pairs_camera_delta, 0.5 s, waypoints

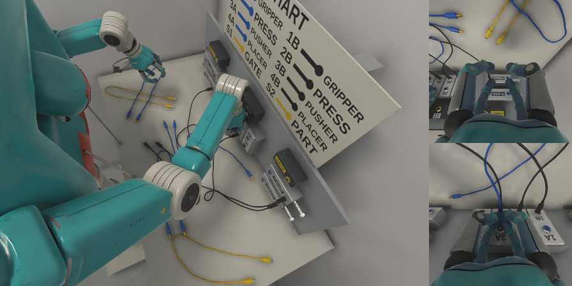R 59 -50 752, 7 40 91, 36 -86 35, 6, tips 0 -7 121, 8 0 122, 0 13 124, -13 0 124. L -211 -253 798, 32 29 90, -89 -23 39, 31, tips 0 22 123, 22 0 123, 0 -22 123, -22 0 123. Base. Camera 764, 9 -47 -88

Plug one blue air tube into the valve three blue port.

R: position x=+8 y=-3 z=+1 rotation rx=+0.0 ry=+0.1 rz=+0.0 grip=-6 thumb thumb_x=+0 thumb_y=+13 thumb_z=-9 index index_x=-22 index_y=+0 index_z=-16 middle middle_x=+0 middle_y=-26 middle_z=-17 ring ring_x=+26 ring_y=+0 ring_z=-17 | L: position x=+0 y=+0 z=+0 grip=+1 thumb thumb_x=+0 thumb_y=+1 thumb_z=+0 index index_x=+0 index_y=+0 index_z=+0 middle middle_x=+0 middle_y=+0 middle_z=+0 ring ring_x=+0 ring_y=+0 ring_z=+0 | base forward=+0 left=+0 turn_left=+0.0
